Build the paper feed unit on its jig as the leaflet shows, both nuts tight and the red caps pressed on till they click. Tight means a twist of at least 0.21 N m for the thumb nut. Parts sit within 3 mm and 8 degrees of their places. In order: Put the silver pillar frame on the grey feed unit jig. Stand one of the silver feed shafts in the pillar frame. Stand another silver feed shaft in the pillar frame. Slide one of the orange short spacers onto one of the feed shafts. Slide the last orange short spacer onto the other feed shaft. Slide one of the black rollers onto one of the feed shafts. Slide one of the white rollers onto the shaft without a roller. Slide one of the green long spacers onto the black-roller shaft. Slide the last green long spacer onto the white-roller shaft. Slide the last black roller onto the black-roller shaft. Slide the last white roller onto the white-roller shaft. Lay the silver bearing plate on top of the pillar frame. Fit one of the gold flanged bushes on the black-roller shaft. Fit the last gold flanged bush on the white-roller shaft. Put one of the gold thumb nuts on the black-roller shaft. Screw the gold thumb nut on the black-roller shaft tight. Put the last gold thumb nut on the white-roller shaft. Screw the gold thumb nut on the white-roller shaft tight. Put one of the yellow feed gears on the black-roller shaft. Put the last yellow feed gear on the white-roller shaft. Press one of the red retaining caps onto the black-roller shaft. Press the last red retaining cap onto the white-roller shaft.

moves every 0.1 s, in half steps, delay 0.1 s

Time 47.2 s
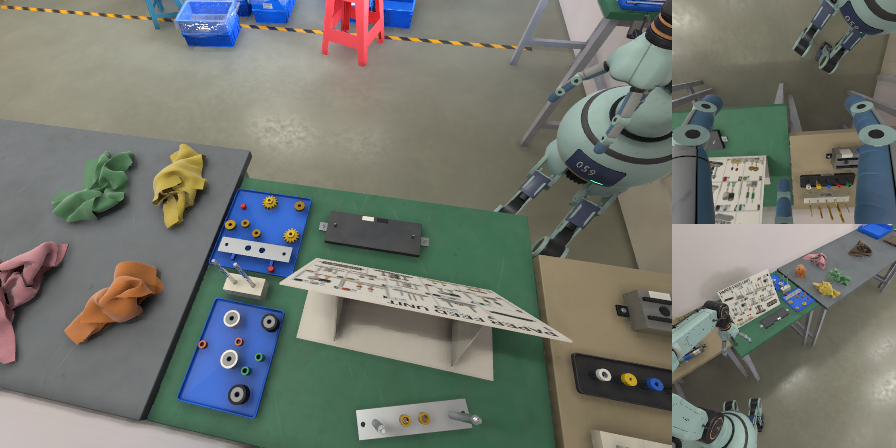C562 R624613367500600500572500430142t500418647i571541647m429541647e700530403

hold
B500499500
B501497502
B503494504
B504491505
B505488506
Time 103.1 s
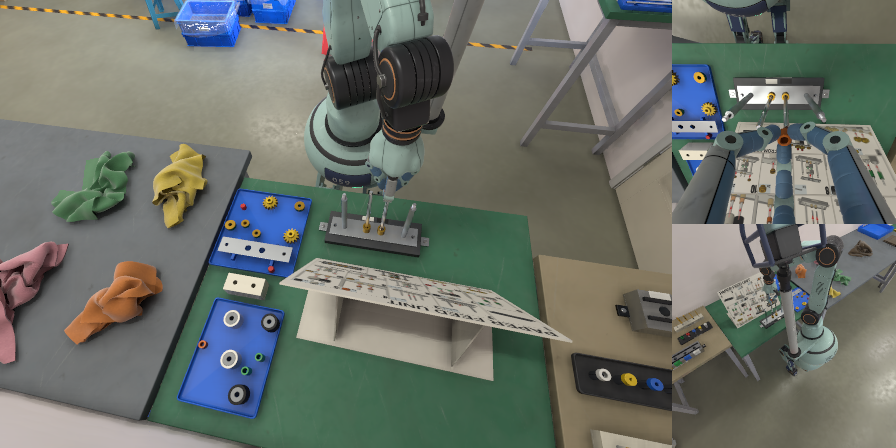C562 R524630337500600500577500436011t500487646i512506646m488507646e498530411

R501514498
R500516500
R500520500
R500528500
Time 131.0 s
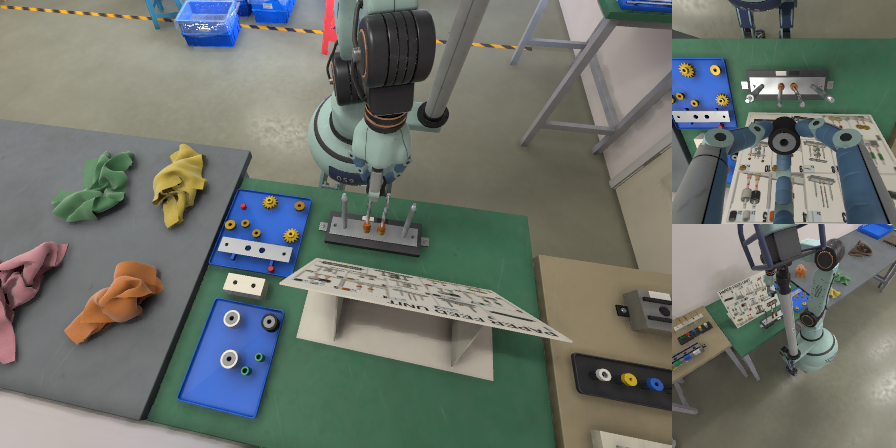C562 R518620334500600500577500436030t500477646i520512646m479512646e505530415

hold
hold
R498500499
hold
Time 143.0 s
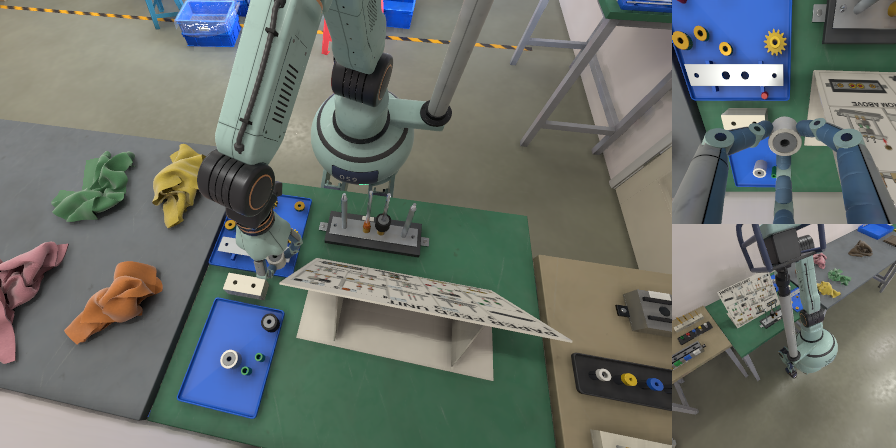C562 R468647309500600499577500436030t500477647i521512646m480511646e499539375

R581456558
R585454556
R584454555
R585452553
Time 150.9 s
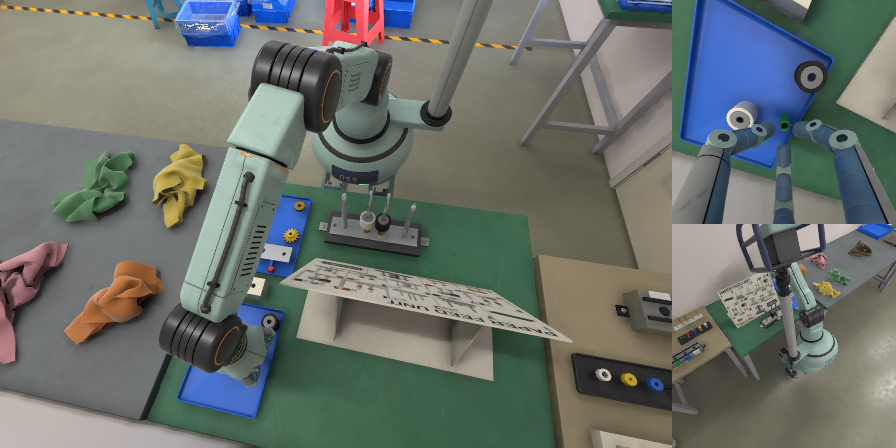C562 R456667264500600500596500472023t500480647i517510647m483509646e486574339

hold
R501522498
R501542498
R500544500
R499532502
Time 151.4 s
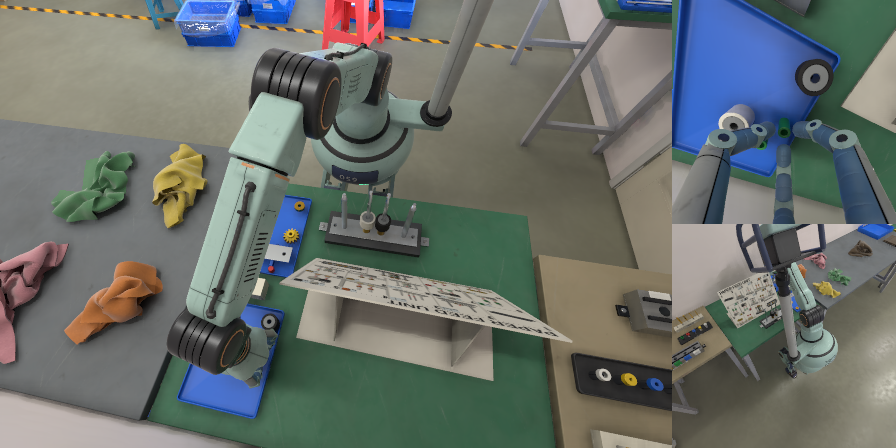C562 R457673264500600500596500472023t500480647i517510647m483509646e486575338

R499516502
hold
R500500500
Rt500505500i496497500m504498500
R500502500
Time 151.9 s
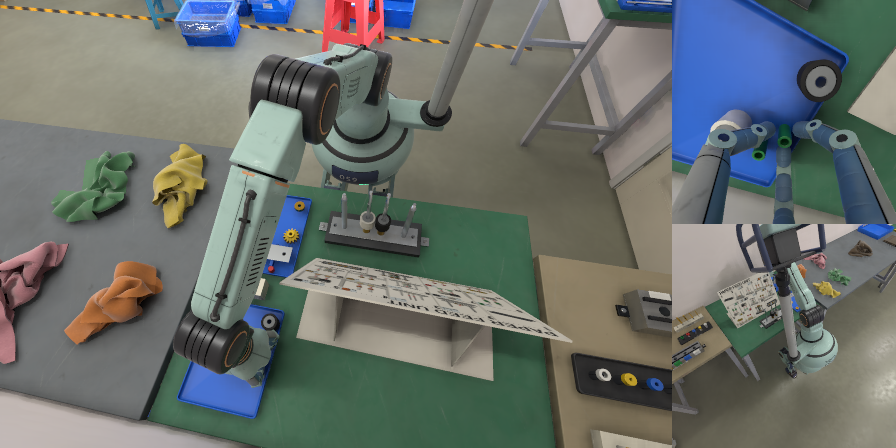C562 R456676264500600500596500472023t500480647i517510647m483509646e486577337

Rt500505500
R500502500t500505500i495498500m504498500
Rt500505500i496498500m504498500
Rt500501500i499500500m502499500
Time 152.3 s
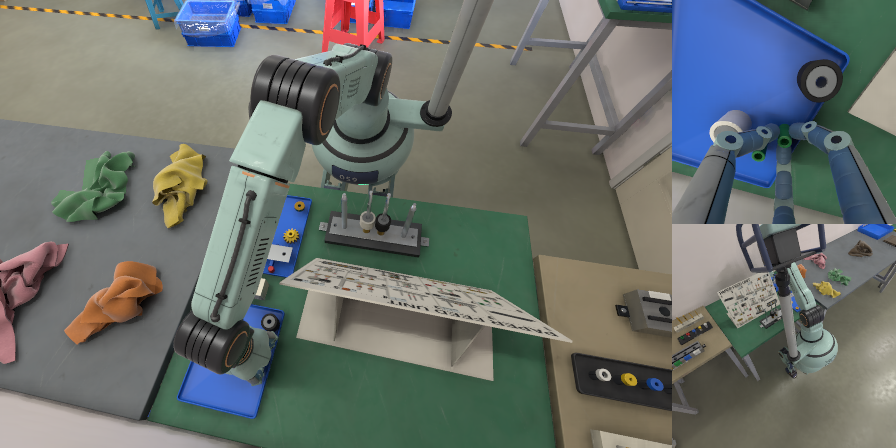C562 R456677264500600500596500472013t500486647i513508647m487507647e485577337

Rt500503498i496497497m504498498
Rt500506496i491495495m508495495
Rt500509495i488493493m511494493
Rt500508496i489494494
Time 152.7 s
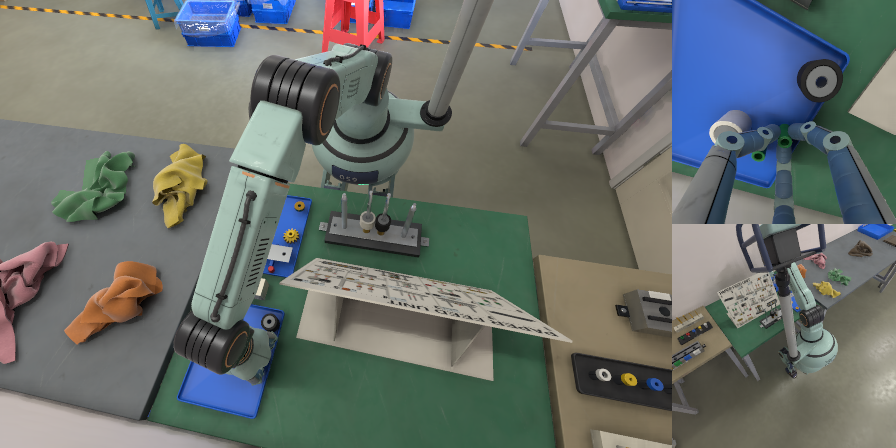C562 R456677264500600500596500472011t500487646i513507646m488507646e485577337

hold
Rm509495495
hold
R500496500
R501478498
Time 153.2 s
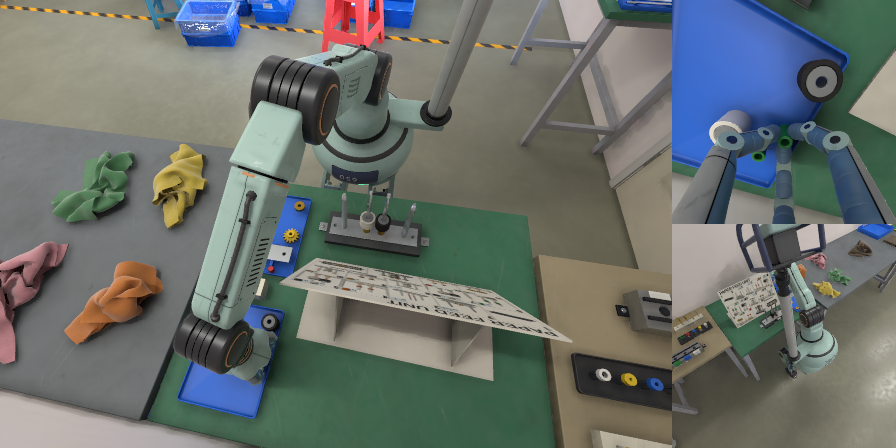C562 R456677264500600500596500472010t500488646i513506646m488507646e485577337

R502458501
R500452507500502500500
R497452518
R495442538501504498500
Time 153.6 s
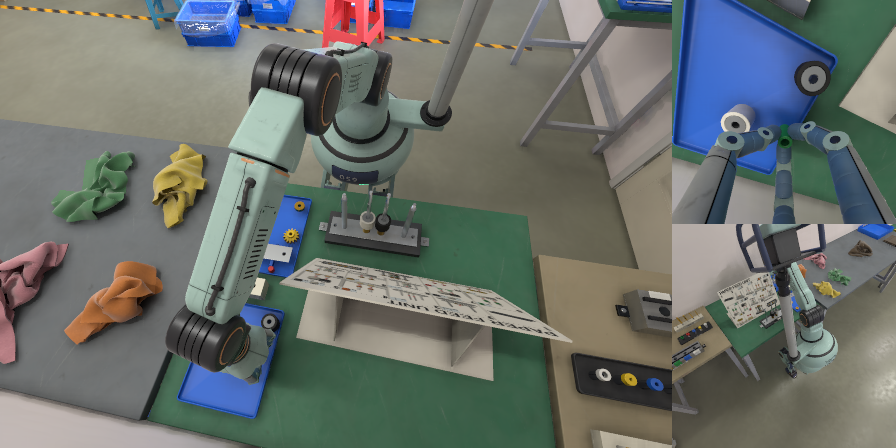C562 R457670264500600500596500472010t500488646i513506646m488507646e486574339

R495432558501508498500
R500426569500510500500
R505426572500510500500
R512428573503510500500
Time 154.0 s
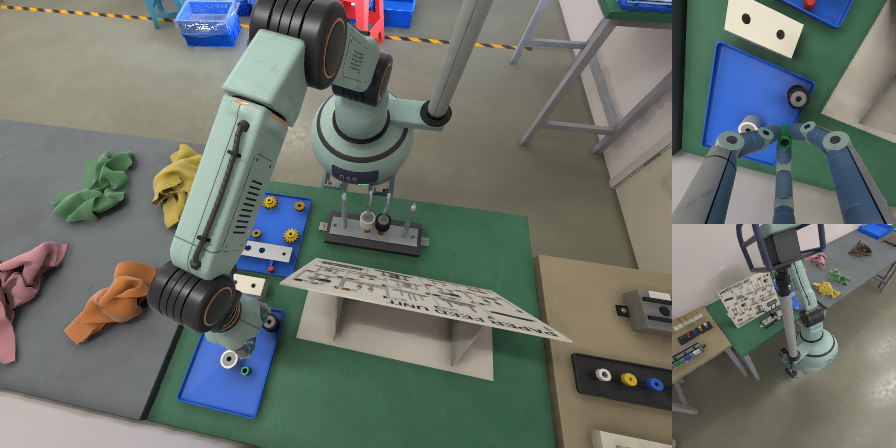C562 R456655276500600499594500467010t500488646i513506646m488507646e489560349

R517426576503510500500t500507497i488495494
R527432576501512498500
R538438574501512498500
R552446572503512500500
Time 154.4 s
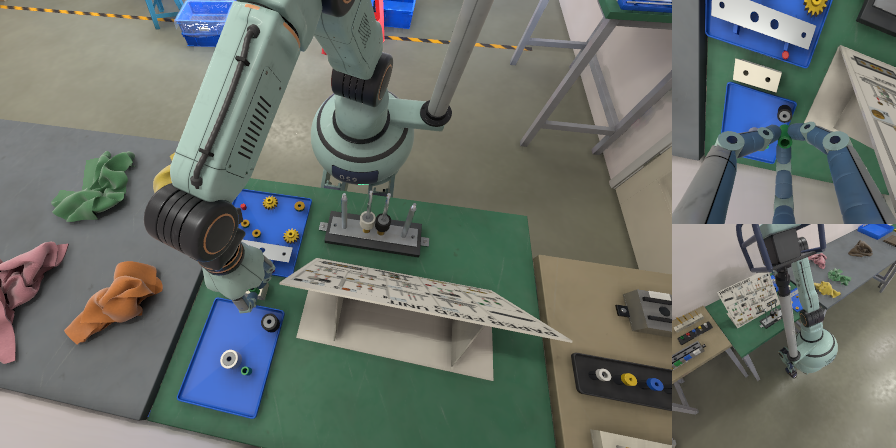C562 R460640292500600499591499459010t500488646i512507646m488506646e495545365

R563454570503512500500
R570460567503512500500
R577464565501514498500
R581470563501514498500
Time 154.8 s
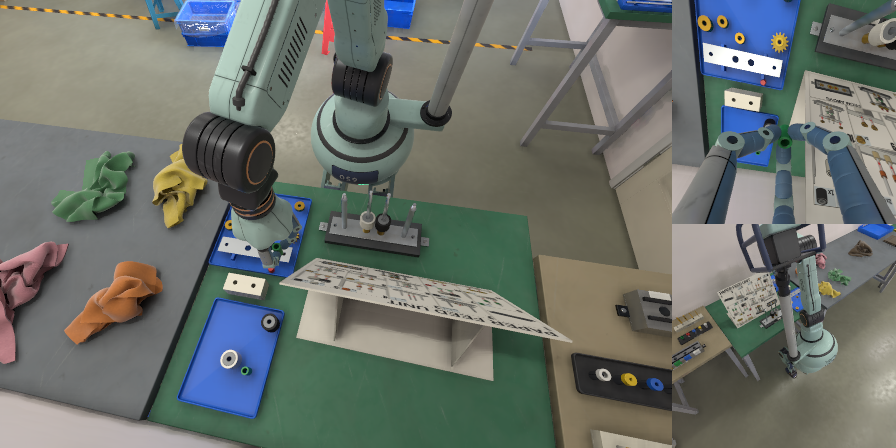C562 R473629307500600500587500451010t500488646i512507646m488506646e504536382

R583478559503512500500
R588484556503512500500
R592488554501510498500
R596492552501510498500
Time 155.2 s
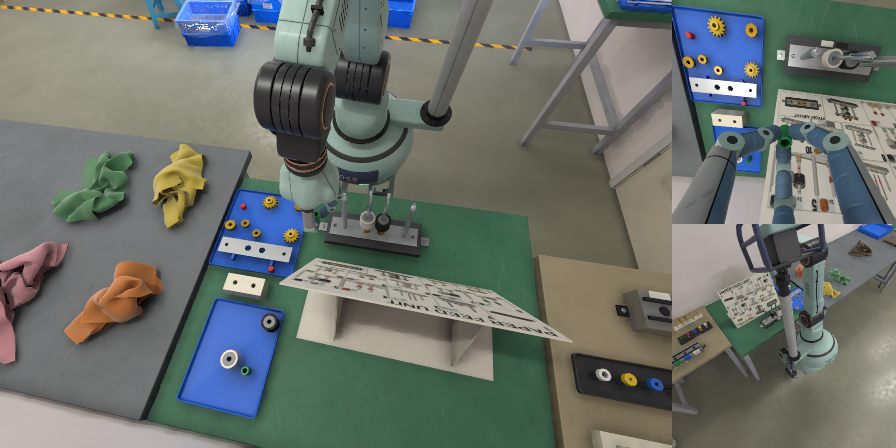C562 R491624320499600500582500443010t500488646i512507646m488506646e510531399

R595496549501510498500
R586500545501508498500m510496495
R572504540502506497500
R551506529502504497500
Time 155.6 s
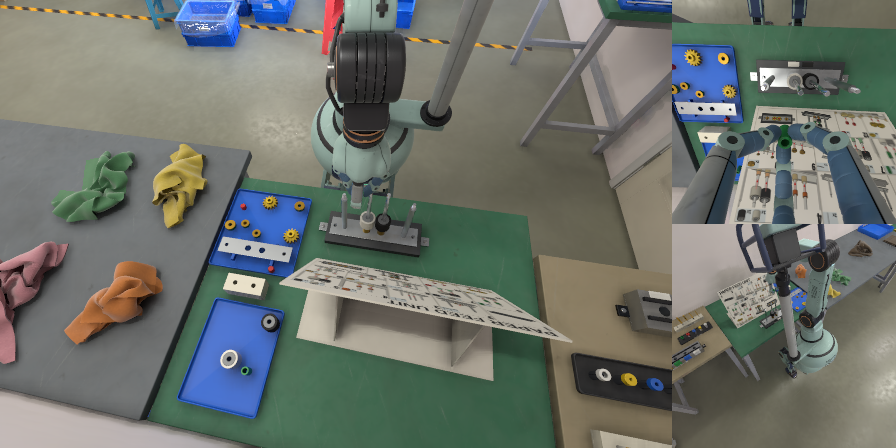C562 R510623331499600499578500437010t500488646i512507646m488506646e509530412

R530506517
R517504507
R508504503
hold
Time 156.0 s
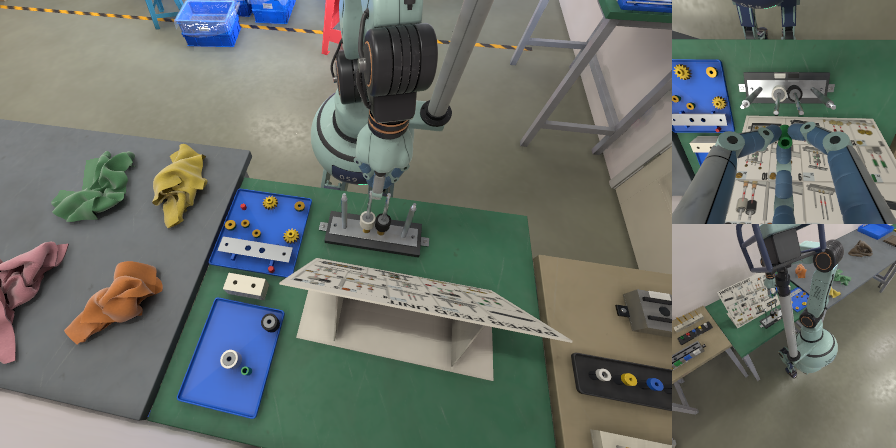C562 R518624335500600500577500436010t500488646i512507646m488507646e507530415

hold
hold
R500500500500502500500
hold
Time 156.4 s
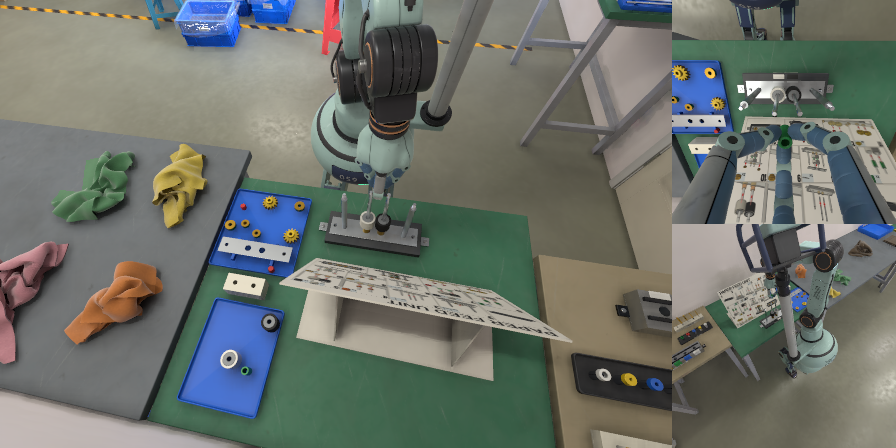C562 R518625335500600500577500436010t500488646i512507646m488507646e507530415

hold
R514502505
R525506510
R525510510
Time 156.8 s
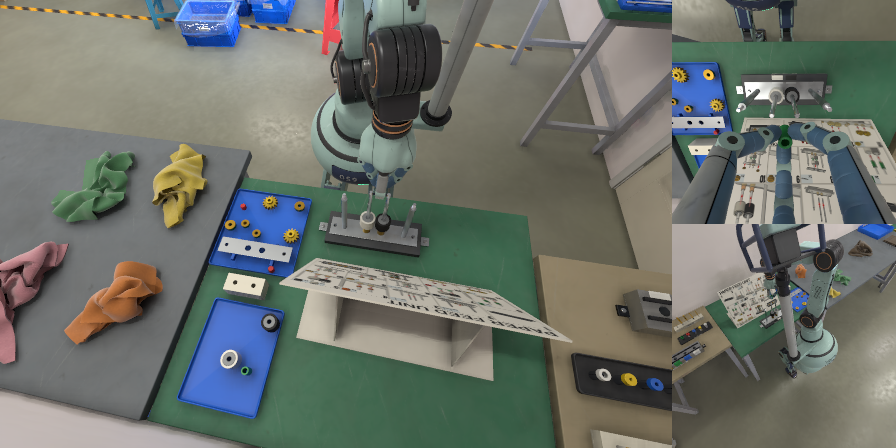C562 R520625336500600500576500435010t500488646i512507646m488507646e507530415

R520510507
R514512505
R508512503
R503512500
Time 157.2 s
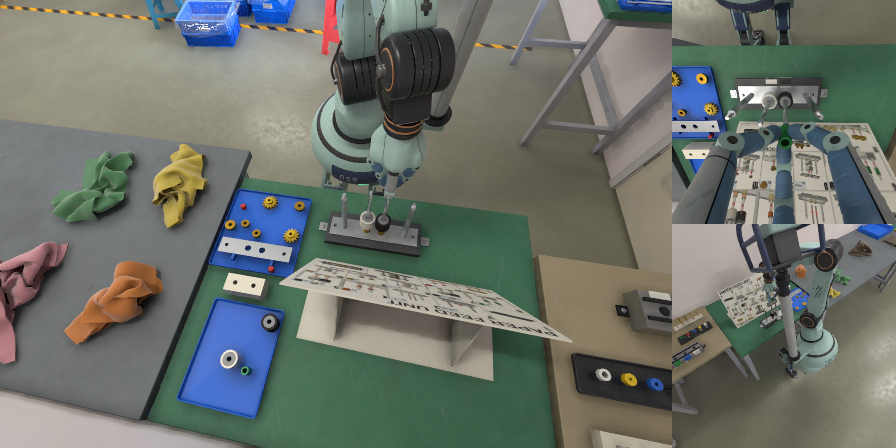C562 R524628338500600500576500435010t500488646i512507646m488507646e506530415

R500514497
R498516499
R500520500
R500532500
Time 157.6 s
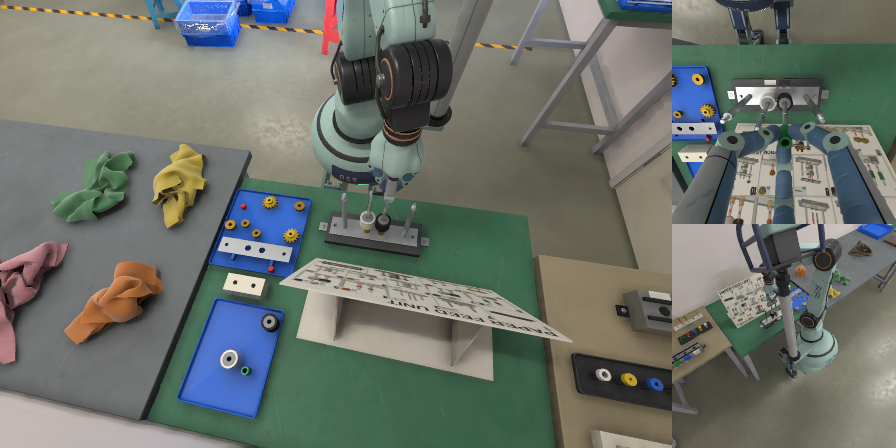C562 R524631337500600500576500435010t500488646i512507646m488507646e506530413

R499542502
R498548499t500506497i488496494m511497495
R500552497
R500552497
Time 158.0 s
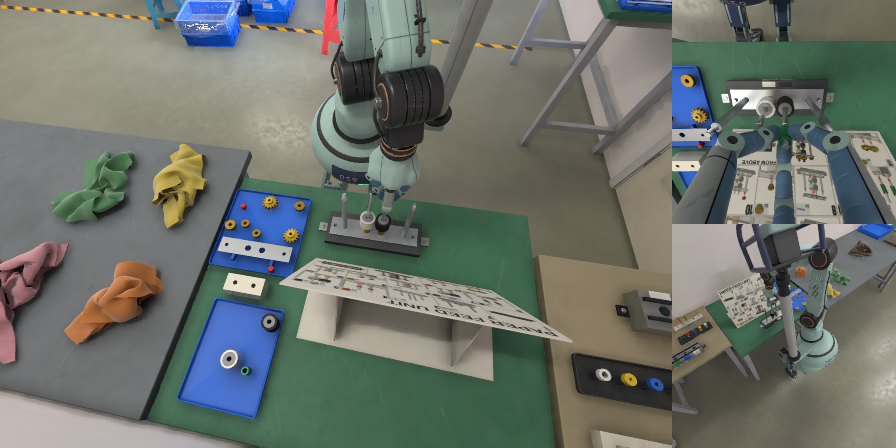C562 R524640337500600501576500435010t500488646i512507646m488507646e507530408

R498550499
R497546500
R498542499
R500534500
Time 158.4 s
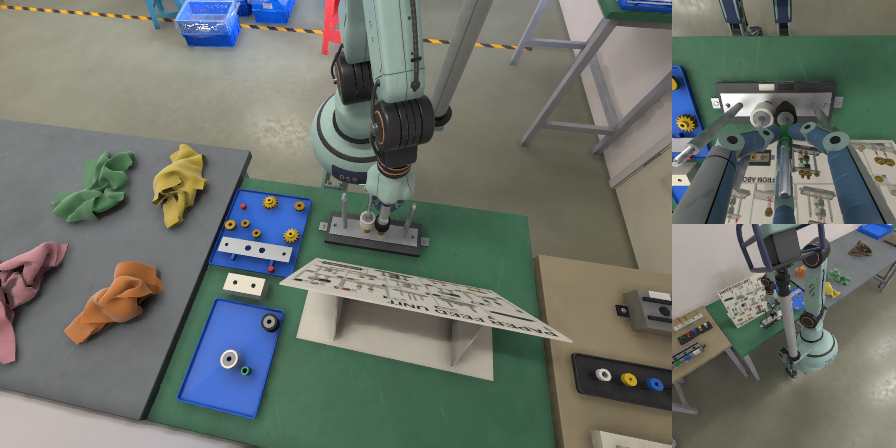C562 R524651337500600501576500435010t500488646i512507646m488507646e509531401

R500524503t500504498i491497495m508497496
R499514502t500501500i497499499m503499499
R499506502t500499500i501500500m499501500
Rt500497500i503501500m497502500
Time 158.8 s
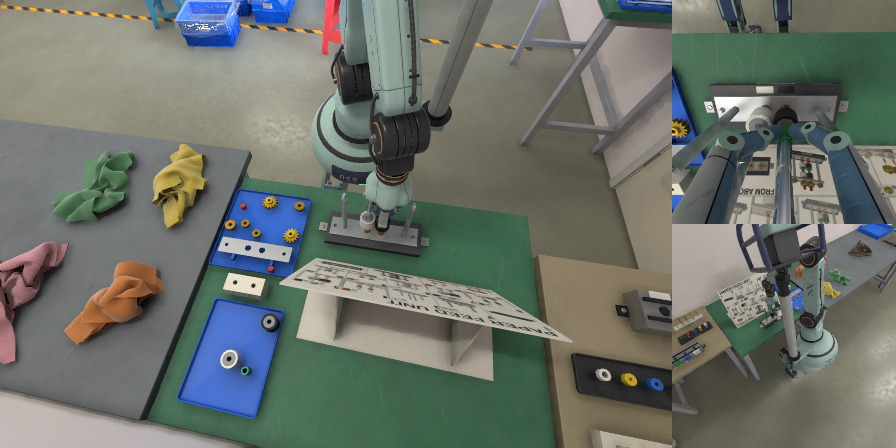C562 R524656337500600500576500435012t500488646i513507646m488508646e509531396

Rt500495500i504502500m496502500
hold
Rt500496500
Ri501501500
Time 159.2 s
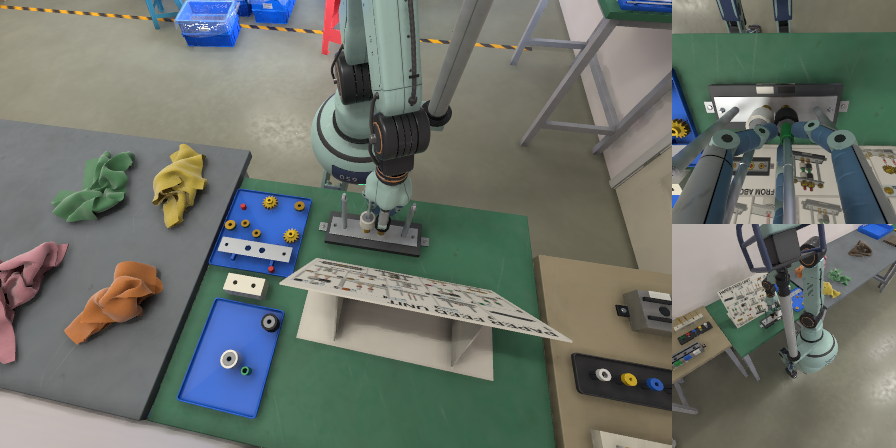C562 R524656337500600500576500435020t500483646i517509647m484510646e509531396

Rt500498500m499500500
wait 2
R502478501
R500452500
R500426500
